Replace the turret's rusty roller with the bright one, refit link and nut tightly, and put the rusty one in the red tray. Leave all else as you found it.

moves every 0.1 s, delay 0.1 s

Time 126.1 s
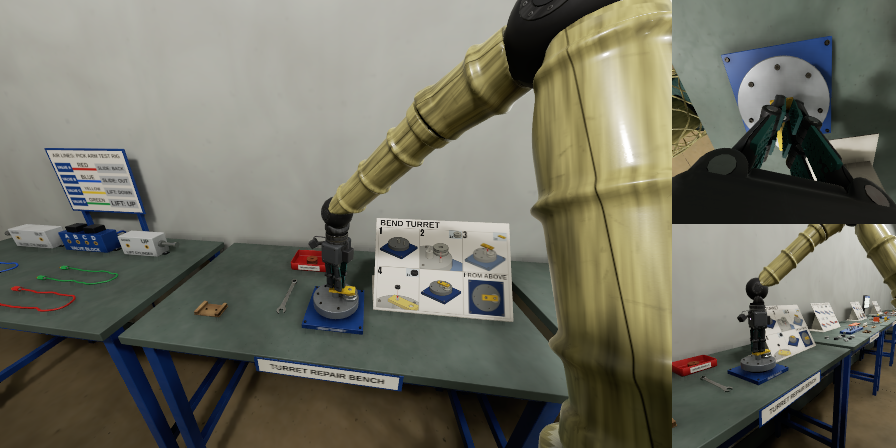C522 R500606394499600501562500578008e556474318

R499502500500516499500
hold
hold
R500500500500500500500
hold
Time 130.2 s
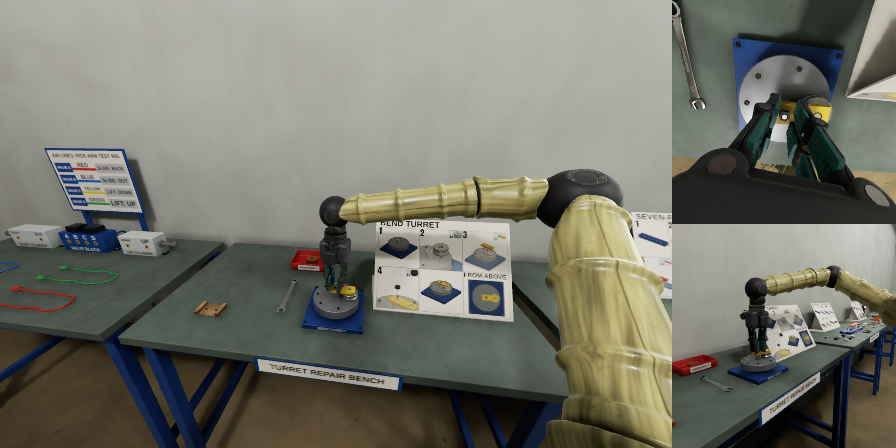C522 R499606394501600501597499476020e609529350

R500499500500476500500
hold
R499500499
R499500499500500500480
hold
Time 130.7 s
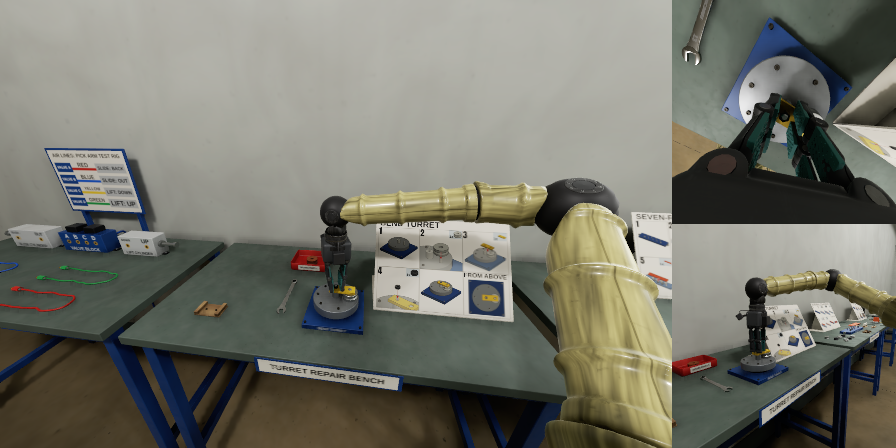C522 R499606394500600501599500517020e610532351

R500500500
hold
R499500499500508500500
R499500499500528500500
R499500499500545500500e497490497
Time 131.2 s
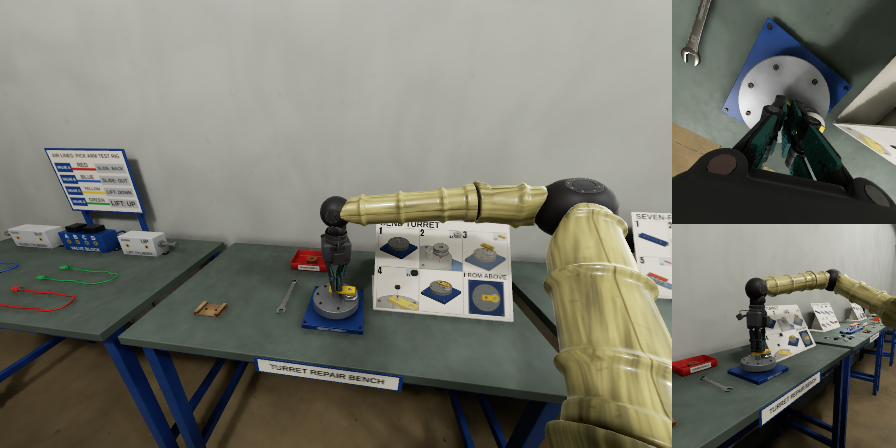C522 R499607394500600501600500507007e610531350

R499500499500552500500
R499500499500553501500e495487495
R499500499500553501500
R499500499499553500500e494486495
R499500499499553500500
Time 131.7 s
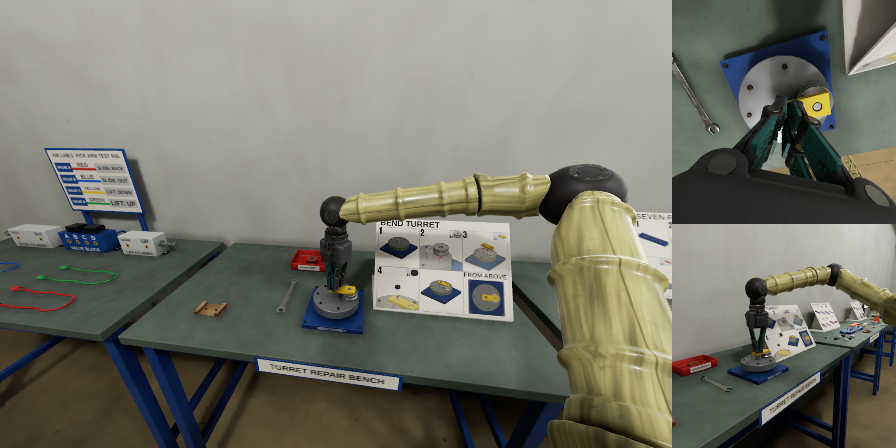C522 R499606394500600501570500429006e608525348

R499500499499553500500e493485495
R499500499500553500500
R499500499500554500500e492483493
R499500499500555500500
R499500499500555501500e490481492
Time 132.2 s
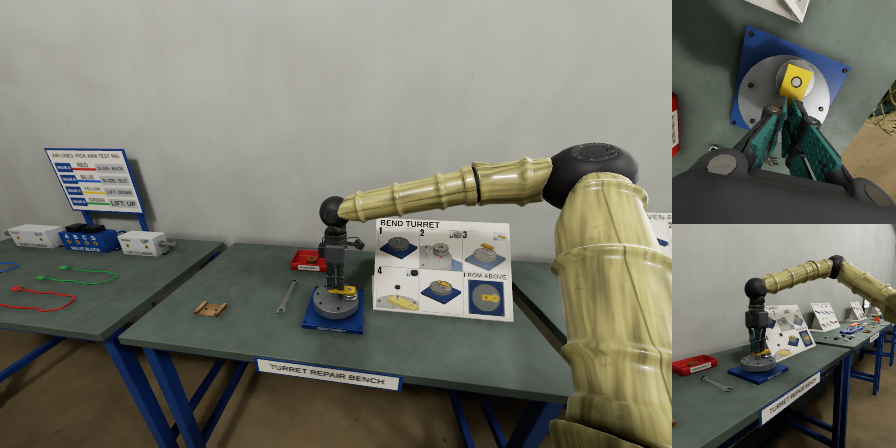C522 R499607394501600500479500402006e604516345

R499500499500554501500
R499500499499555501500e488480490
R499500499499555500500e486479490
R499500499499555500500
R499500499500555500500e481475487
